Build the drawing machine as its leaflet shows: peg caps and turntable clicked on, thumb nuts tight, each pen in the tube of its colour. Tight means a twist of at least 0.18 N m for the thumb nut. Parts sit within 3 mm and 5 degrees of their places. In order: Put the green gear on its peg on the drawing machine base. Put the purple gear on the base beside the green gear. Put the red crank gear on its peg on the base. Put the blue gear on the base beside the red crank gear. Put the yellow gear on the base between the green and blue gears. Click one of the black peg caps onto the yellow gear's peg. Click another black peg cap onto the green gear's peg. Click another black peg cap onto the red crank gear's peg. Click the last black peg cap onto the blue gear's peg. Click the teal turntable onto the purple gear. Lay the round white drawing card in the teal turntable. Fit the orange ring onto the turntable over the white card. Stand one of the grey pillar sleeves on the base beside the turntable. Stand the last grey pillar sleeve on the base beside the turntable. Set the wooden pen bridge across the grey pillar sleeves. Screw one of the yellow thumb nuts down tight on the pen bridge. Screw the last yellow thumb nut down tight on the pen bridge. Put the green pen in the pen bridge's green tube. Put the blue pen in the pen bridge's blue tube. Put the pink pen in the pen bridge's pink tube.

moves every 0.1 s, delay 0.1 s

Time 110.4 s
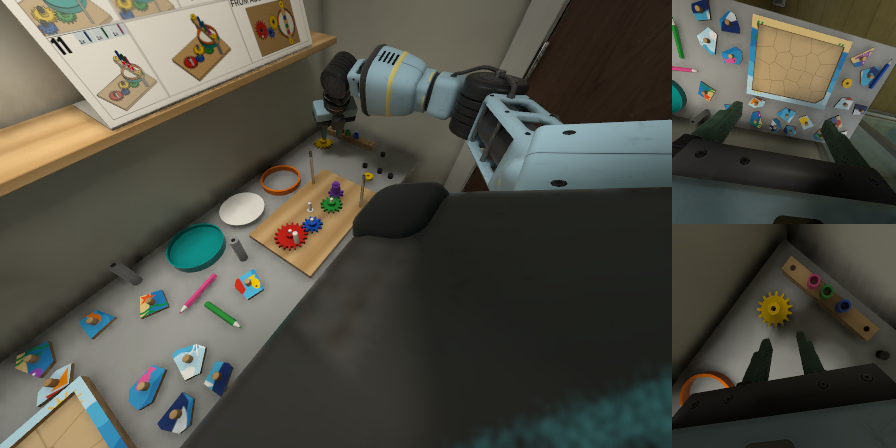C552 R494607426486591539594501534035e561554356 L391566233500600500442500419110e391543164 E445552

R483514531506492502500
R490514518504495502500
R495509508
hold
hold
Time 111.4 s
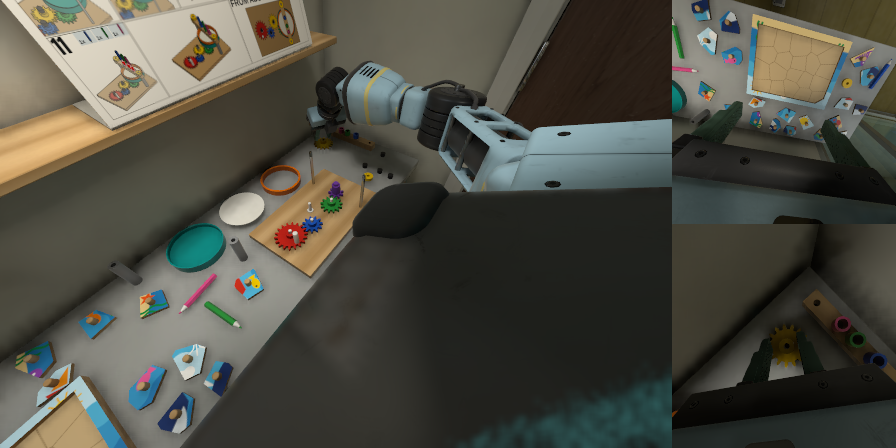C552 R488616435480588543591501541035e552559356 L391566233500600500442500419110e391543164 E445552

hold
R500502500
hold
hold
R500500500500500500465
hold
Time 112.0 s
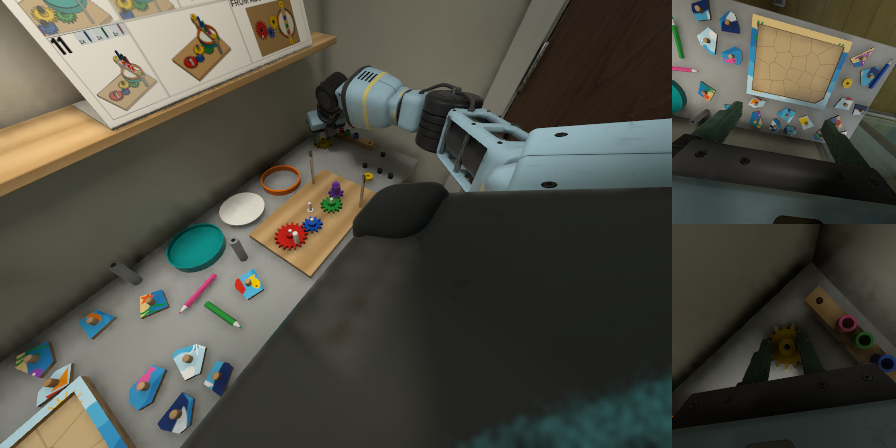C552 R488617435480588543591501541025e551559356 L391566233500600500442500419110e391543164 E445552

hold
hold
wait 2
R500496500
R500491498
R502484491
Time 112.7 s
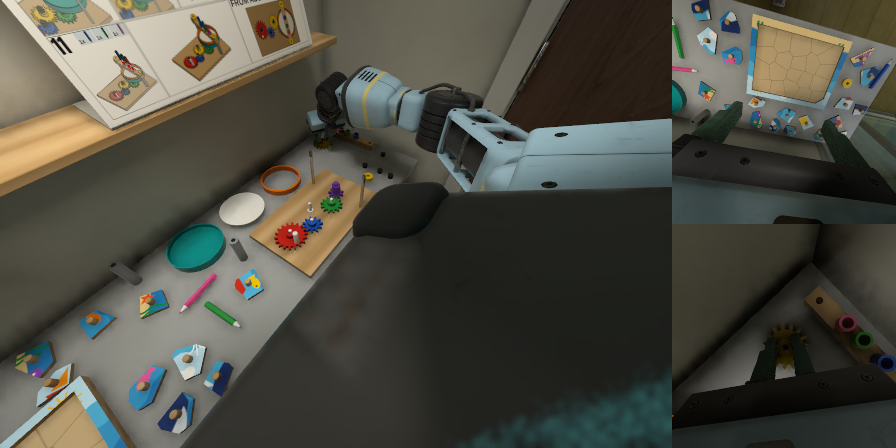C552 R488616435480588543591501541021e552559356 L391566233500600500442500419110e391543164 E445552

R505480481e524487501
R508479469500499500500
R510480459499498500500
R512481454499498500500
R512482454499498500500
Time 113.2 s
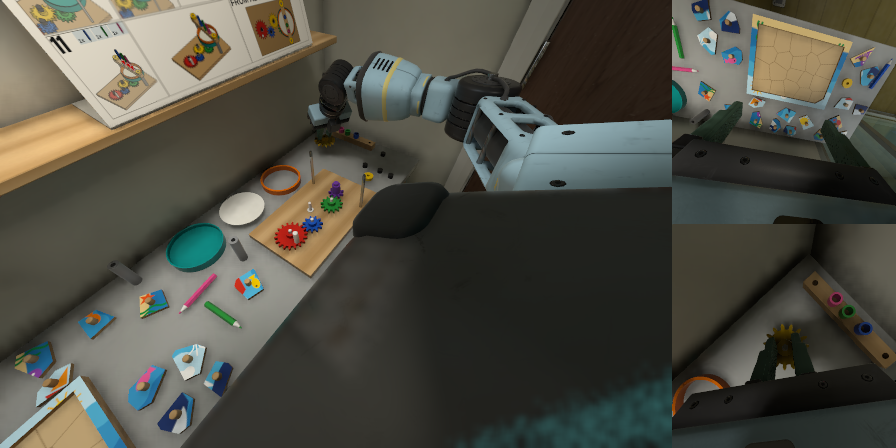C552 R492605420479588543590500543021e570552354 L391565233500600500442500419110e391543164 E445552

R510483453499498500500
R508485453499498500500
R505490451499498500500
R503493449499498500500
R500497449499498500500
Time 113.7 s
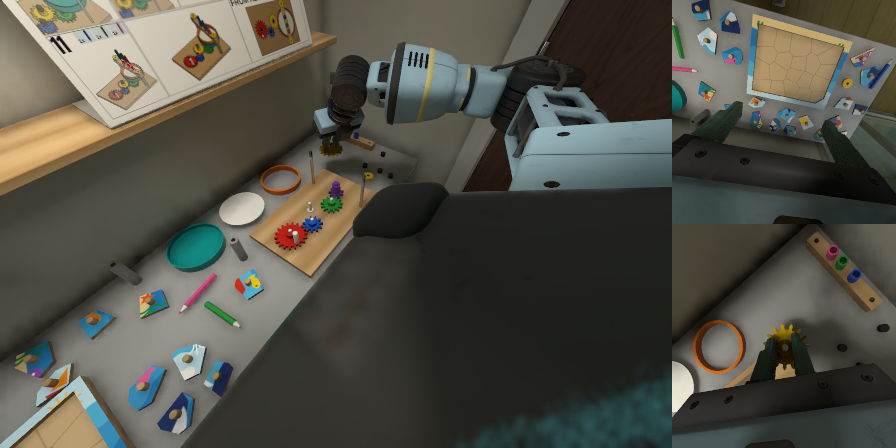C552 R496598391477588542589501546021e583546350 L391565233500600500442500419110e391543164 E445552

R497499449499498500500
R496500448499498500500
R496500449499498500500
R493502453499498500500
R488504459499498500500
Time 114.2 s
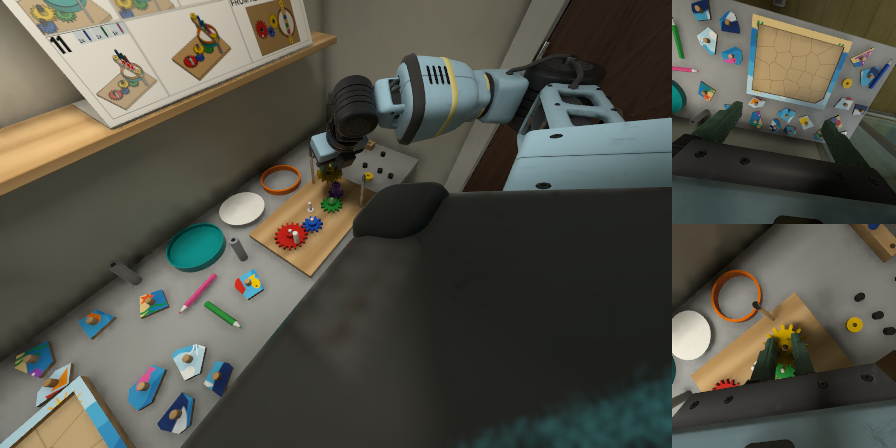C552 R494598364476588540587501550021e584547350 L391565233500600500442500419110e391543164 E445552

R480508473500498500500e475510509
R475512486500498500500e472510510
R478514495e475511507
R484514499
R491508501
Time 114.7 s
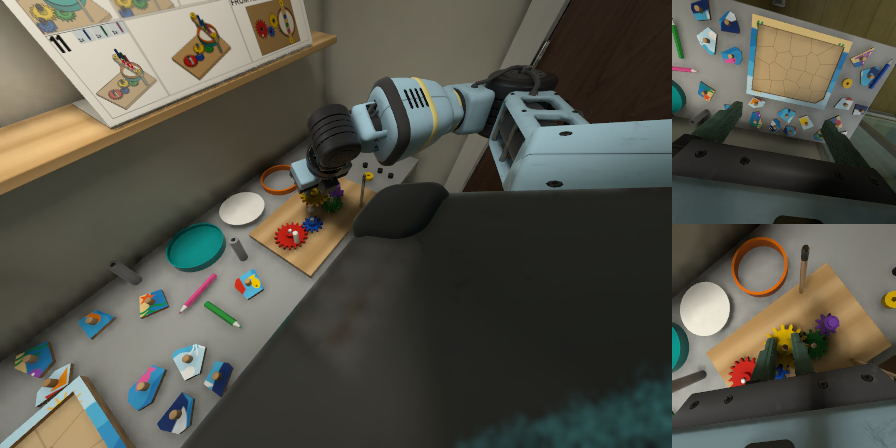C552 R484603356475588539586501552021e572552354 L391565233500600500442500419110e391543164 E445552

R497503500500499500500
hold
hold
hold
R500502500
R500504500501501500500
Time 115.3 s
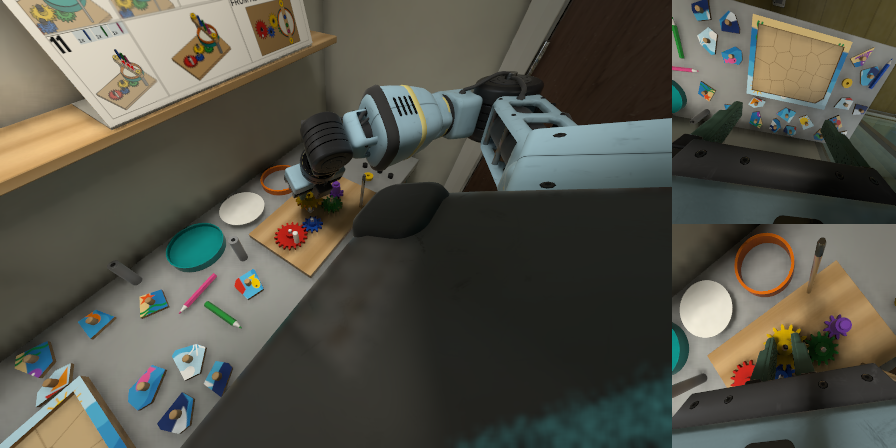C552 R483605356474588539585501552021e571553354 L391565233500600500442500419110e391543164 E445552

R500505499
R500505499
R500505500
R500506500
R500506500
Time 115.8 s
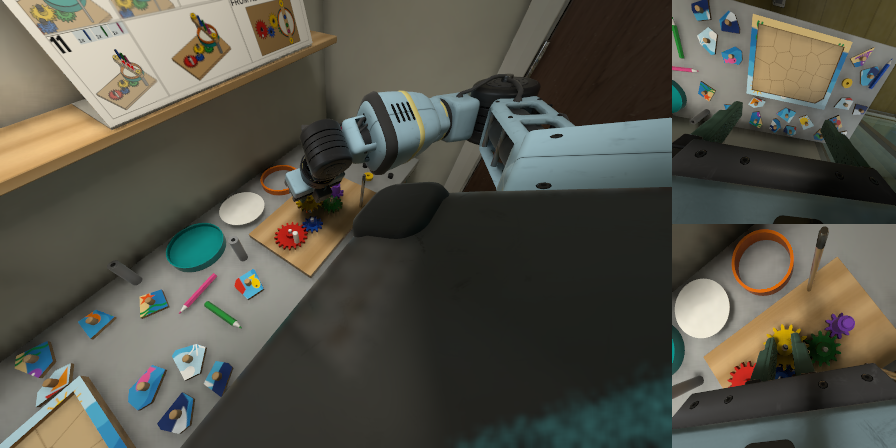C552 R483607356475588540586501552021e570554354 L391565233500600500442500419110e391543164 E445552

R500505500
R500505500
R500506500
R501506500
R501506500
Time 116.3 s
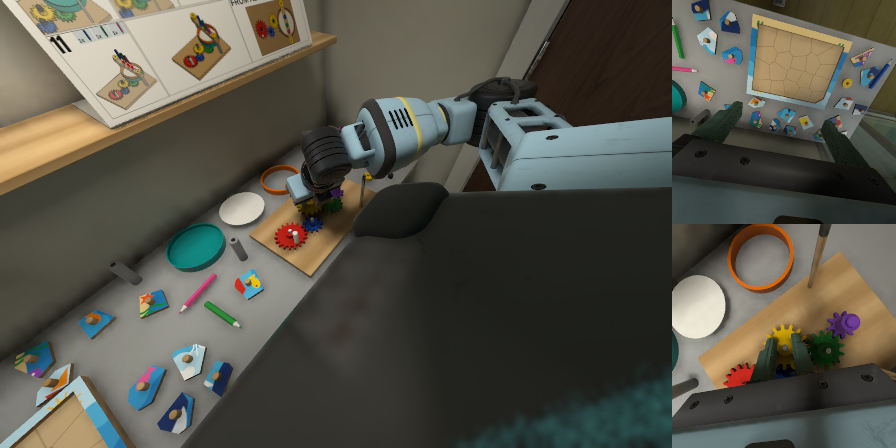C552 R483611356475588540586501552021e570555354 L391565233500600500442500419110e391543164 E445552

R500505500
R500505500
R500505500
R500505500
R500504500
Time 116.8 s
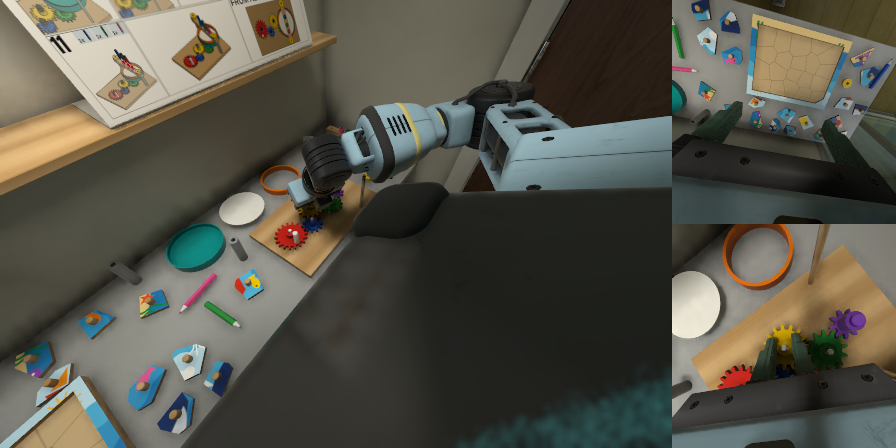C551 R482613356475588540586501552021e570556354 L391565233500600500442500419110e391543164 E445552

hold
hold
R500500500500500500500
hold
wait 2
R500500501500500500514
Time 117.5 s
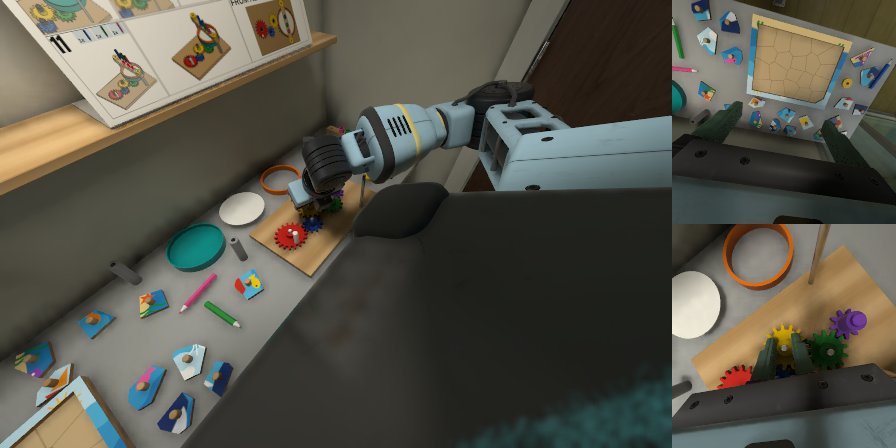C552 R482613356475588541586501552021e570556353 L391565233500600500442500419110e391543164 E445552

R500500501500500500509
hold
hold
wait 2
R500497499
R501492500499500499500
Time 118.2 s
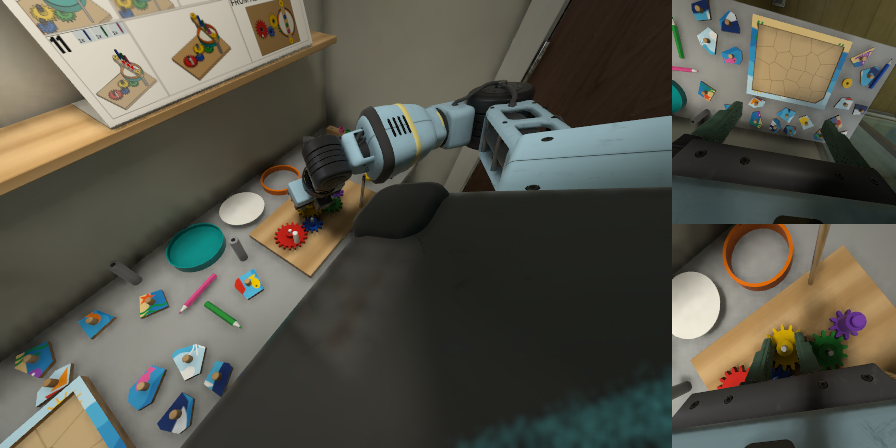C552 R483613356475588541586501552030e570556353 L391565233500600500442500419110e391543164 E445552

R506485507498500498500
R513481516496501497500
R522483526493502496500
R529487535491502495500
R533492539490503495500
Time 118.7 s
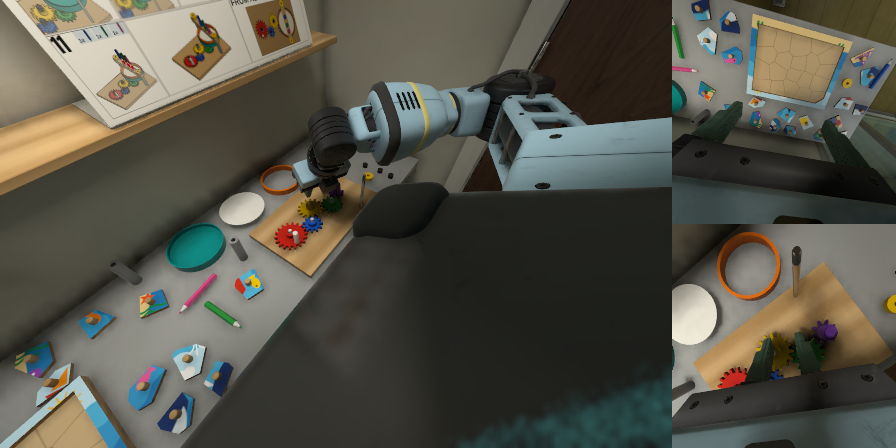C552 R490605364480592534587500550030e579549352 L391565233500600500442500419110e391543164 E445552

R533496539490503495500
R533499539490502494500
R534501539490502494500
R533505539490503495500
R533510538490503495500
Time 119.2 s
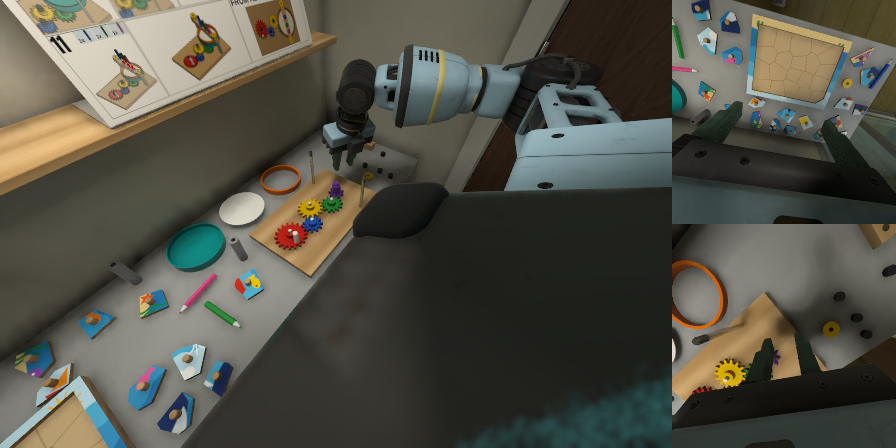C552 R508604386491598516589501546030e585546349 L391565233500600500442500419110e391543164 E445552

R531516536490503494500
R527520532491502495500
R519521522494501497500
R512519513497501498500
R505511506
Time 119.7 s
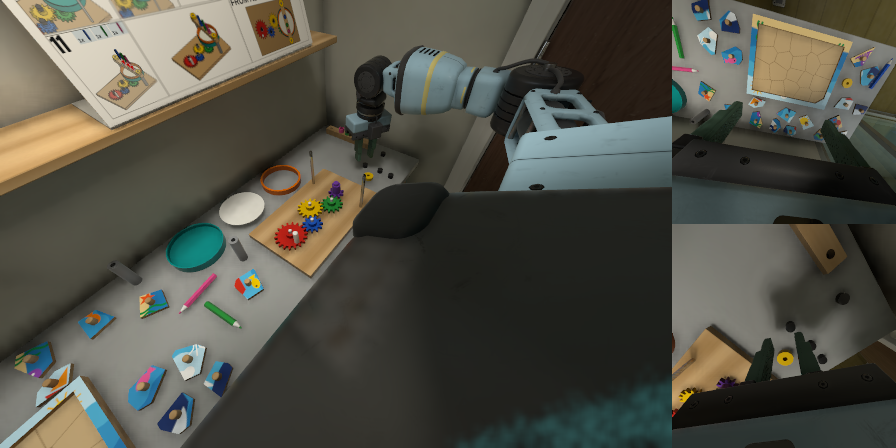C552 R522613402498600500591502542030e580550351 L391565233500600500442500419110e391543164 E445552

hold
hold
hold
R500506500
R499512501500501499500
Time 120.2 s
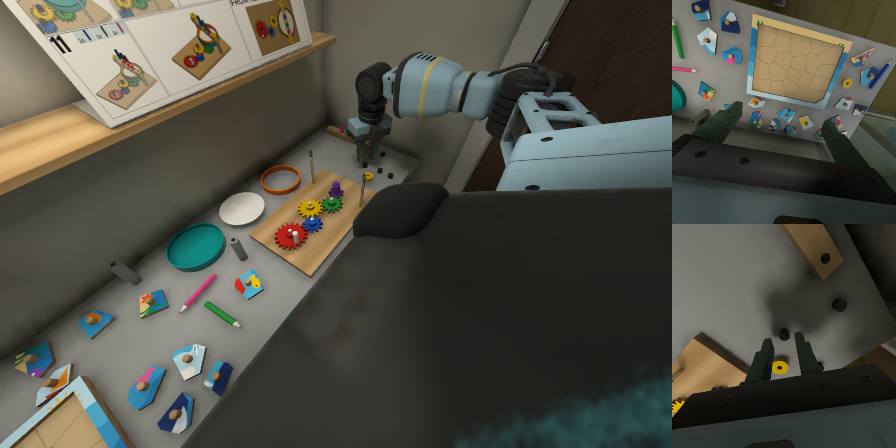C552 R523616403499600500591501542030e579550351 L391565233500600500442500419110e391543164 E445552

R499514501e495501502
R499511501
R499506500
hold
R500500500
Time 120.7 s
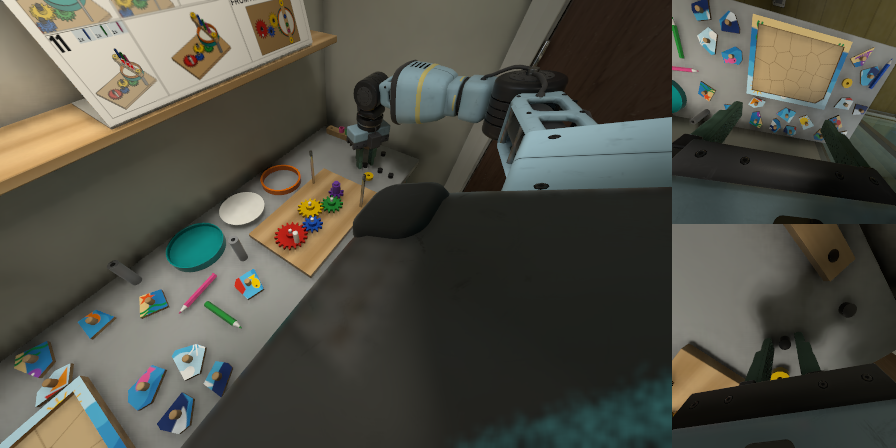C552 R522621403500600500591500541030e578551352 L391565233500600500442500419110e391543164 E445552

hold
R500500500500500500470
R500500500
hold
hold
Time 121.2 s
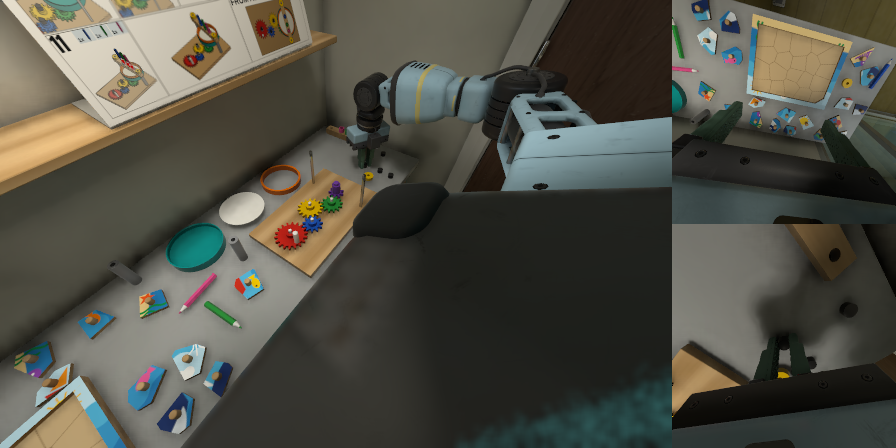C552 R522621403500600500591500541015e578551352 L391565233500600500442500419110e391543164 E445552

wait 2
R500496500
R499491499
R494483493
R487478484
R480476475
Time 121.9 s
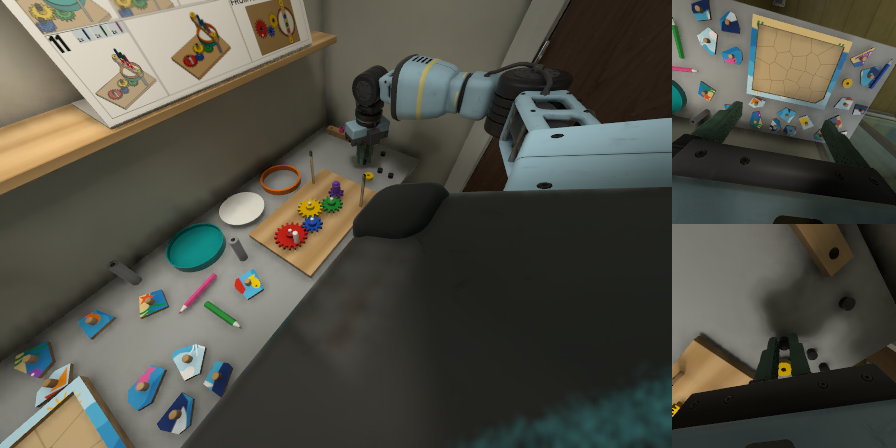C552 R518613398500600500591500541015e579549351 L391565233500600500442500419110e391543164 E445552

R474476468
R471477464
R471480463
R470485461
R468490460500499500500
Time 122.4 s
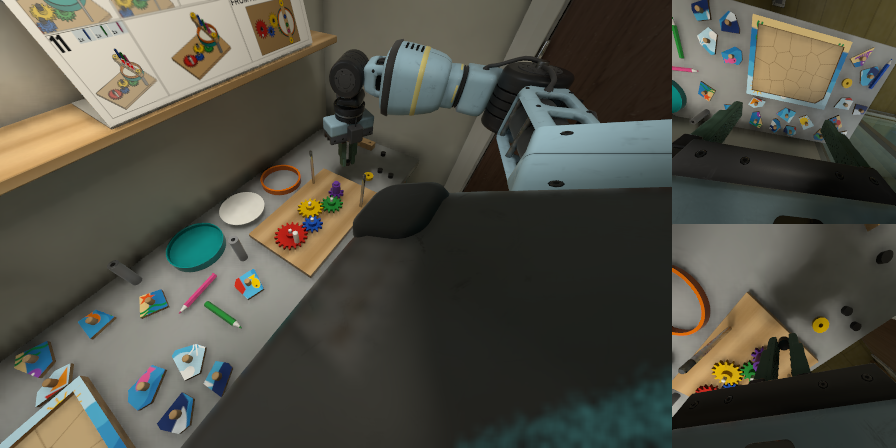C552 R504602380500600500591500541015e576548353 L391565233500600500442500419110e391543164 E445552

R468498460e483504505
R468504460e478504506
R469507461
R472509463
R478510472
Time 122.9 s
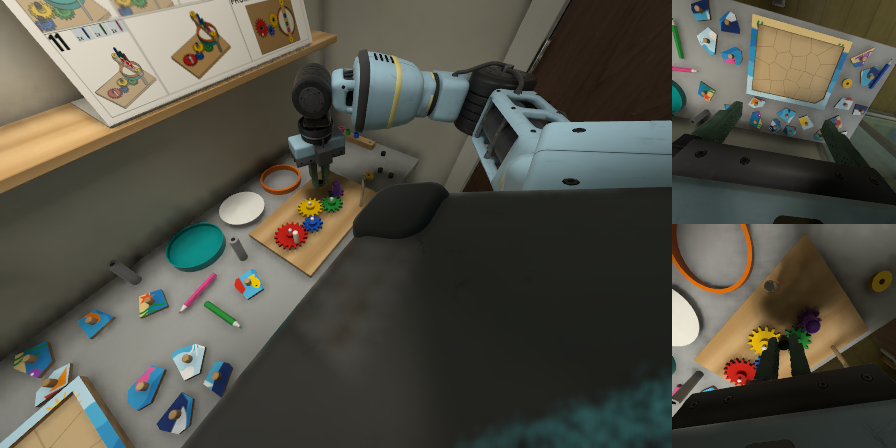C552 R487604359500600500591500542015e564552355 L391565233500600500442500419110e391543164 E445552

R486510482
R493507491
hold
R500500500
hold
R500500500
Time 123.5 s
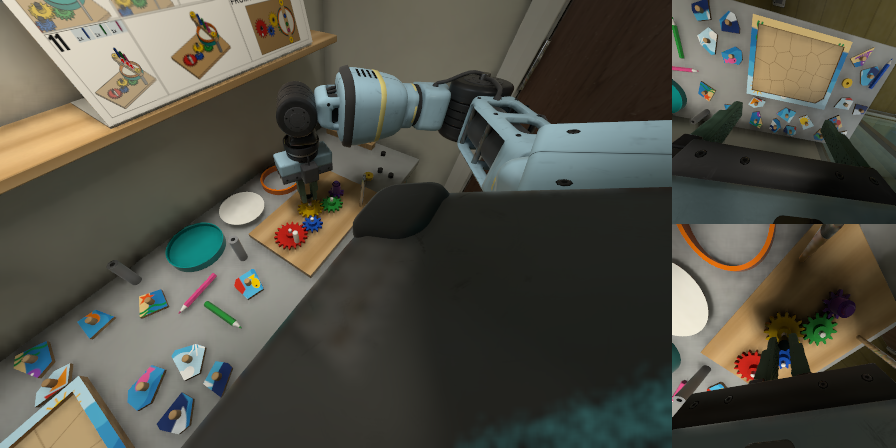C552 R484607354500600500591500542015e560554356 L391565233500600500442500419110e391543164 E445552

R500502501500500501500
R500504501499500501500
R500505500
R500505500
R500505500
R500505500
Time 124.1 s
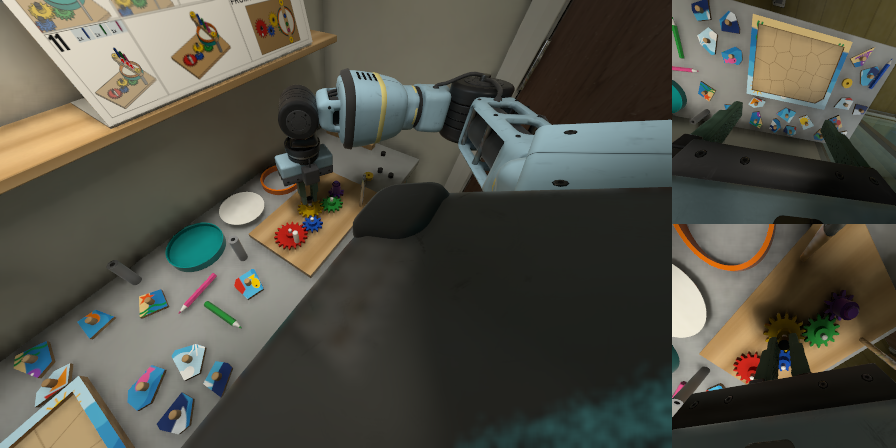C552 R484609354499600499591501542015e561554356 L391565233500600500442500419110e391543164 E445552

R500506500
R500506500
R500506500
R500506500
hold
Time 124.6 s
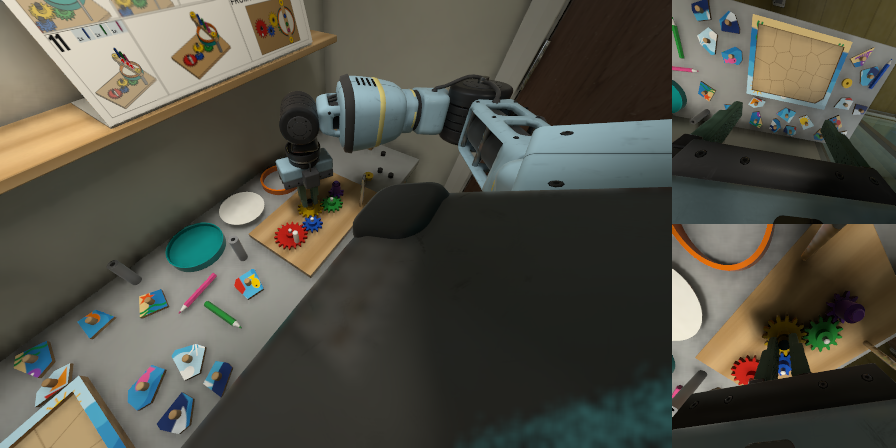C551 R483611355499600499591501542015e561555356 L391565233500600500442500419110e391543164 E445552

hold
R500503500
R500502500
R500501500
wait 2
R500501500500500500515
R500501500500500500509
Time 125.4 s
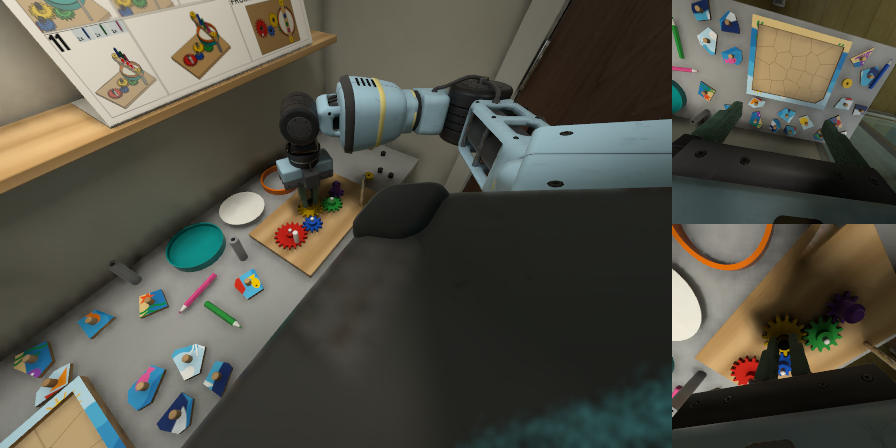C552 R484611354499600499591501542027e561555356 L391565233500600500442500419110e391543164 E445552

hold
hold
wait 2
R500494500500500500505
R501487501
R505483507502501501500
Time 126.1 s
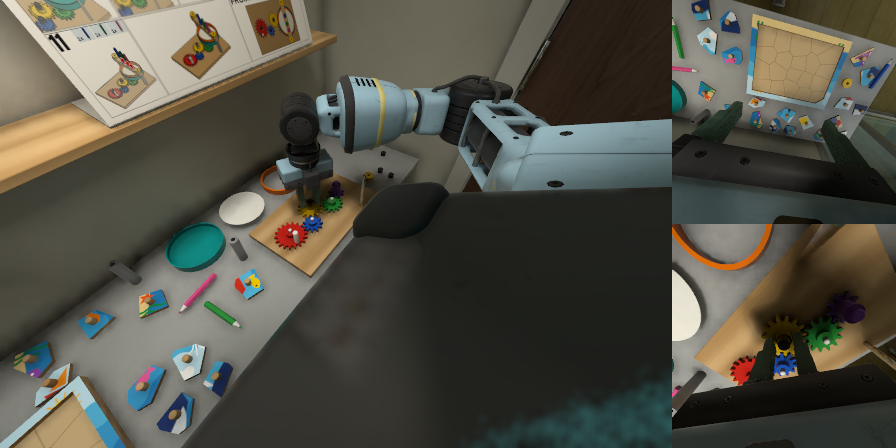C552 R484609354499600499591501542029e561554356 L391565233500600500442500419110e391543164 E445552

R511484515504503502500
R521487526507506503500
R528491534510508504500
R532493538511509504500
R533494539512509504500
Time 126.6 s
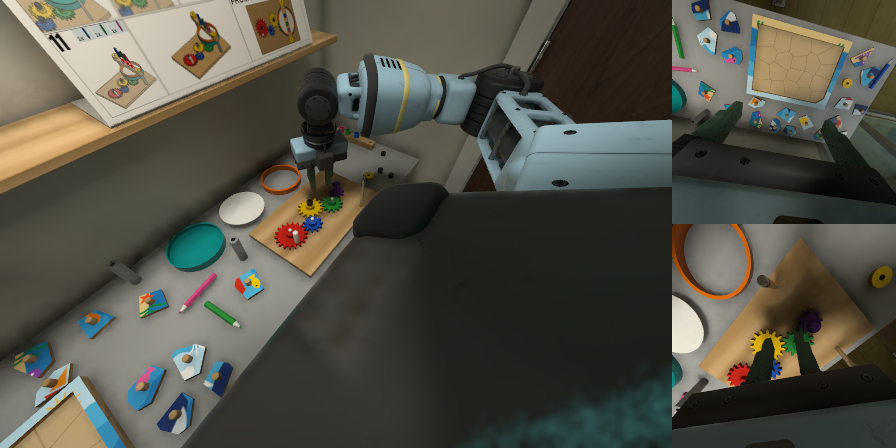C552 R494603367494599512594501533029e575549353 L391565233500600500442500419110e391543164 E445552

R534494540512510503500
R533494540512510503500
R533498540512509502500
R534503540513509502500
R534508539513509501500
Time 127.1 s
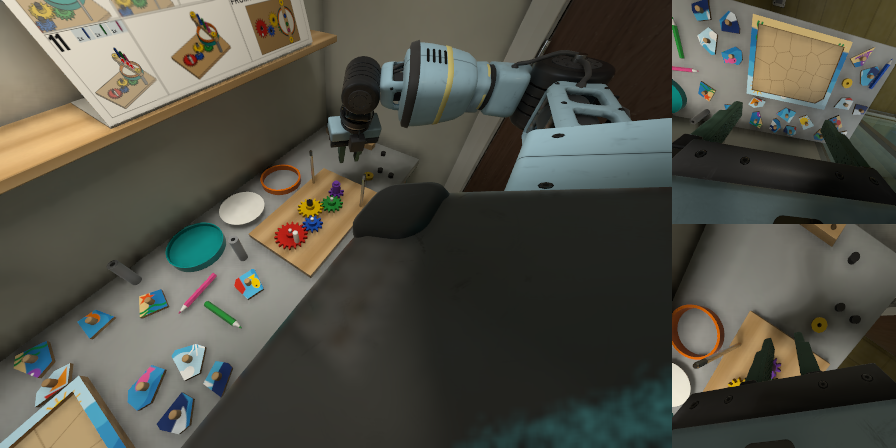C552 R514601391494592538599501514029e590543346 L391565233500600500442500419110e391543164 E445552

R534510538512509501500
R534511538512509501500
R534512538513509501500
R532512536512509500500
R530512533511508499500
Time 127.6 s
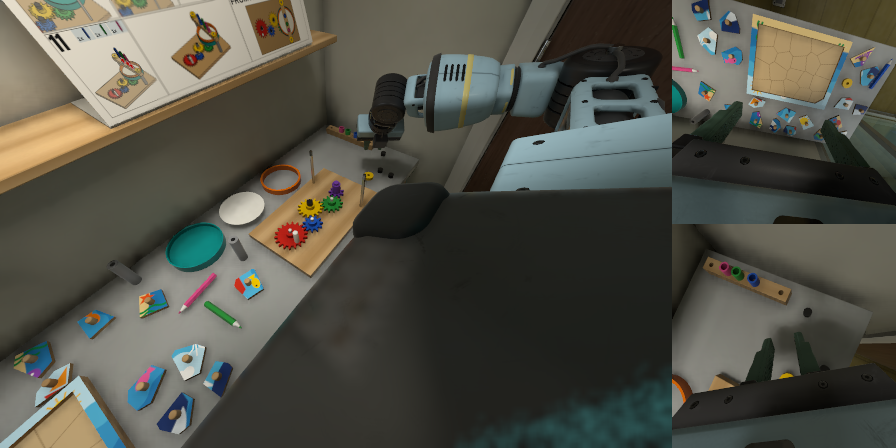C552 R532607411501582558600501497029e596540343 L391565233500600500442500419110e391543164 E445552

R522513524508506499500
R512513514505504500500
R505508506
R501503501501500500500
hold
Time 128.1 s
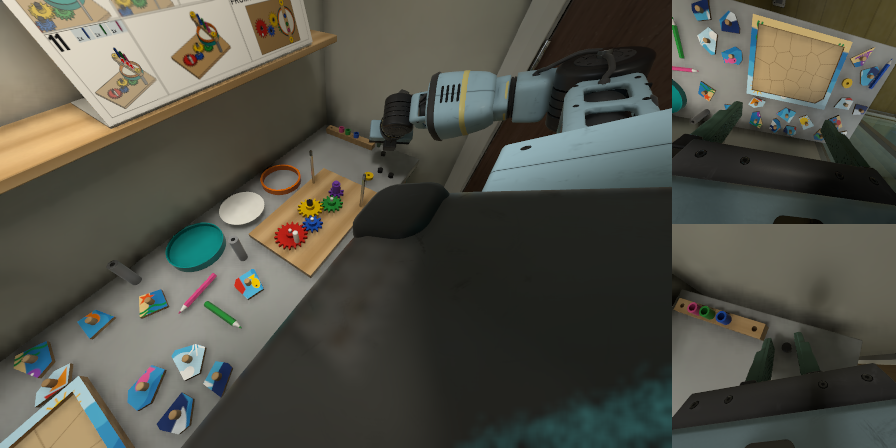C552 R539612419505577564600501490029e595541343 L391565233500600500442500419110e391543164 E445552

hold
R499507500
R498514501500501500500
R498516501
R499513500
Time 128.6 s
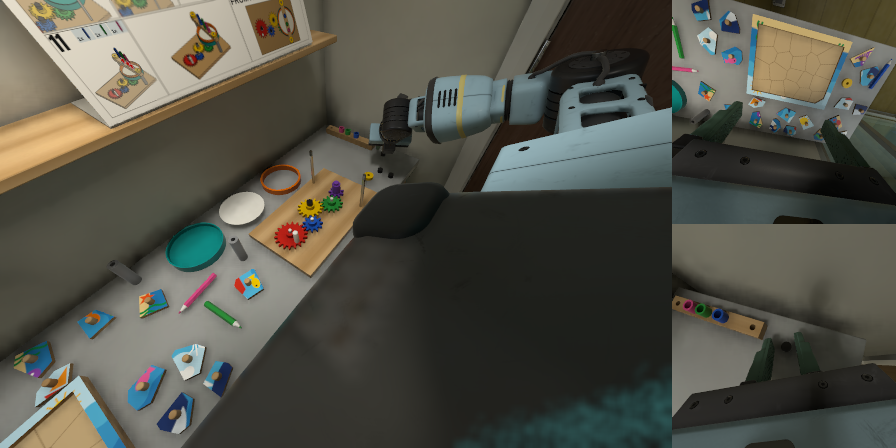C552 R538616419506576564599501490029e593543344 L391565233500600500442500419110e391543164 E445552

R500507499
hold
R500500500
hold
R500500500500500500471
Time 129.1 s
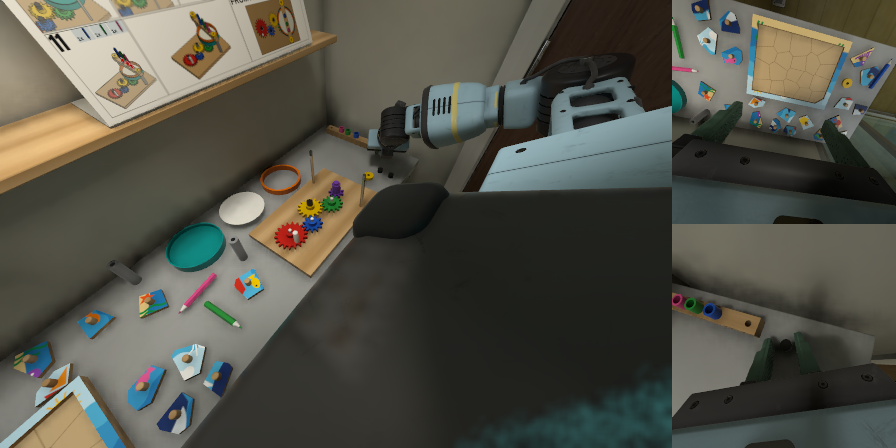C552 R538618419506576564599501490027e593544345 L391565233500600500442500419110e391543164 E445552

hold
hold
hold
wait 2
R500496500
R499491499
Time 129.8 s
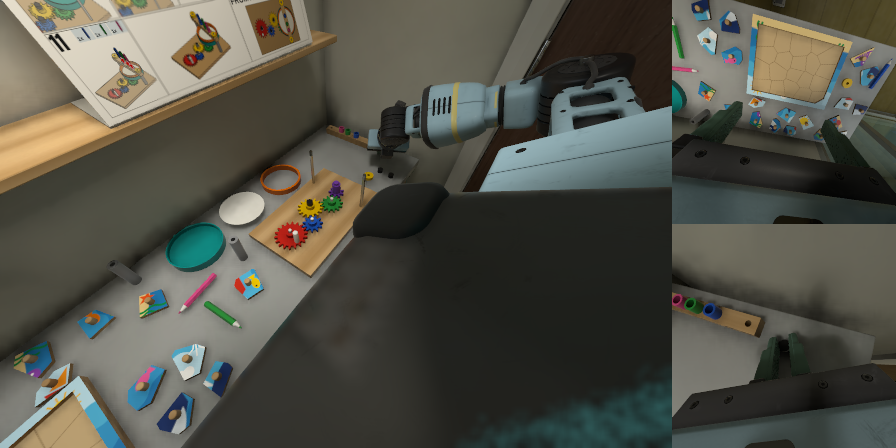C552 R538618419506576564599501490015e593544344 L391565233500600500442500419110e391543164 E445552

R494483492
R488477484
R482473474
R477474466
R474475463
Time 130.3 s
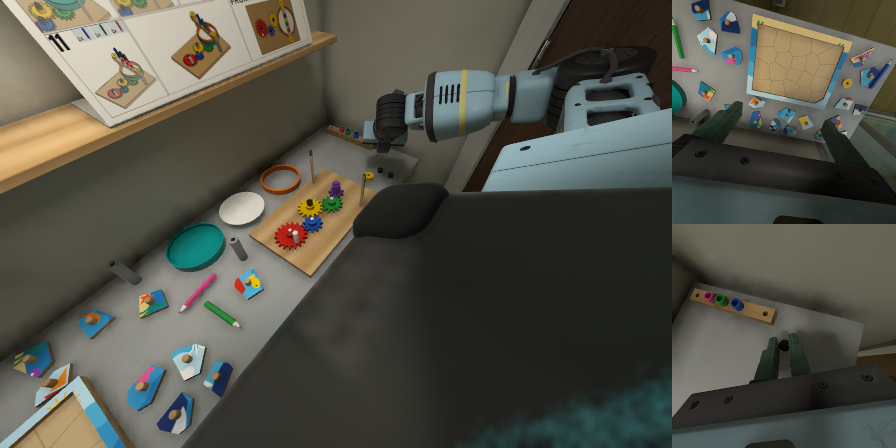C552 R531606408506576565599501490015e595541343 L391565233500600500442500419110e391543164 E445552

R473475462
R473479461
R472483459
R471492459500500500500
R470501459
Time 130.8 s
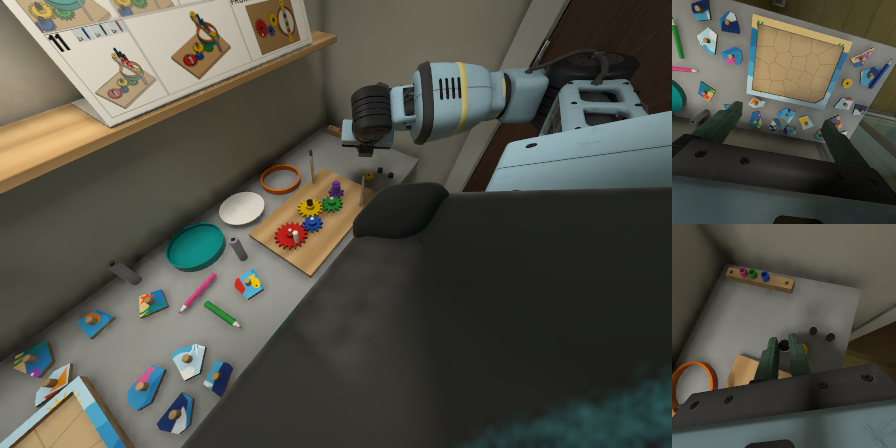C552 R516596386505576565600501490015e589545347 L391565233500600500442500419110e391543164 E445552

R470508458
R471512458e466522513
R472514458
R474514462
R481515471
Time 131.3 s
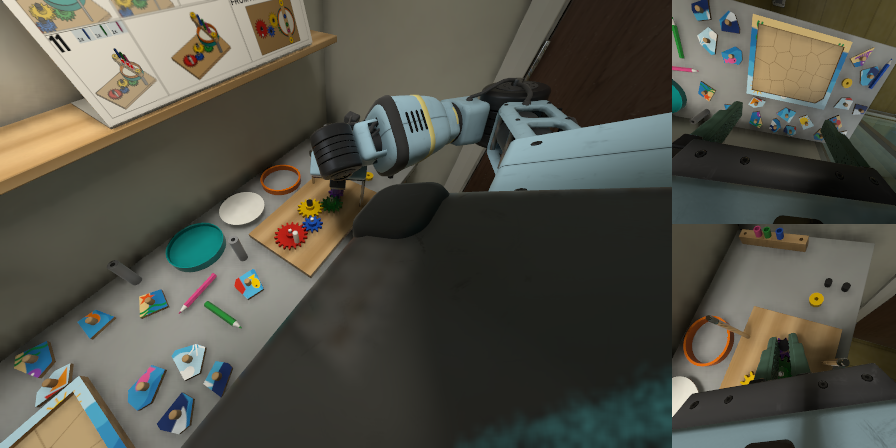C552 R501602364506576565599501490015e570558353 L391565233500600500442500419110e391543164 E445552

R488513481500499500500
R494508491
hold
R500500500
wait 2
R501502501
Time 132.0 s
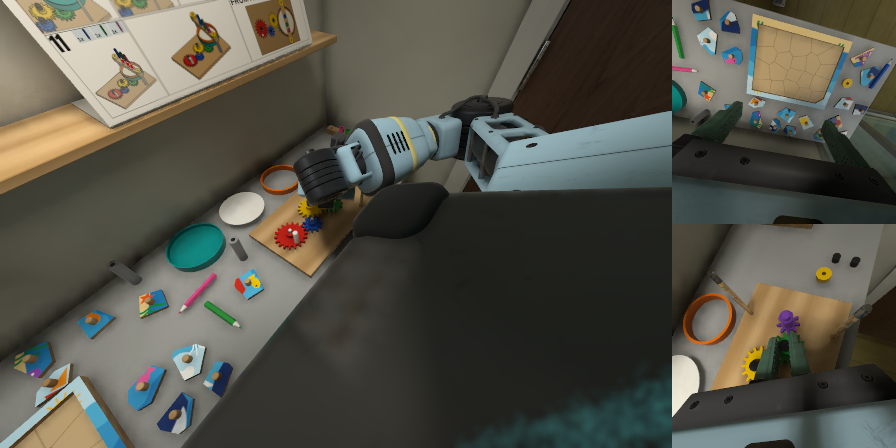C552 R497606359505576565600501491015e565562353 L391565233500600500442500419110e391543164 E445552

R501504501
R501505500499500499500
R500505500
R500505500500500500500
R500505500
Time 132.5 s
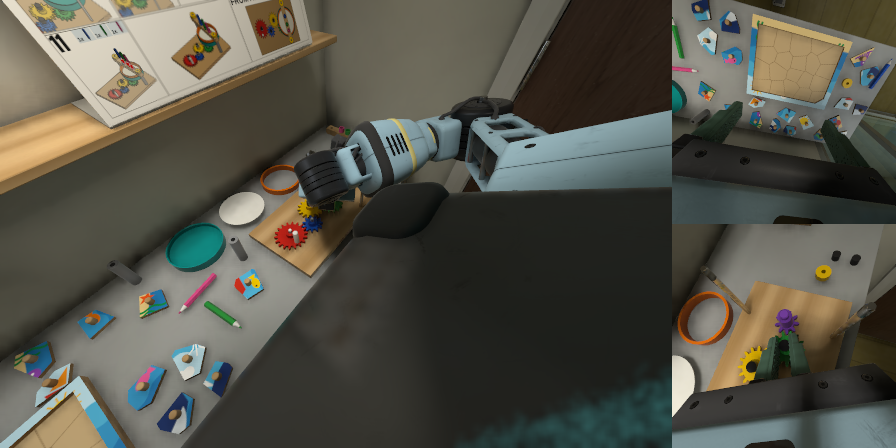C552 R498608359506576564600501491015e565562353 L391565233500600500442500419110e391543164 E445552

R500505500
R500505500
R500505500
R500506500
hold
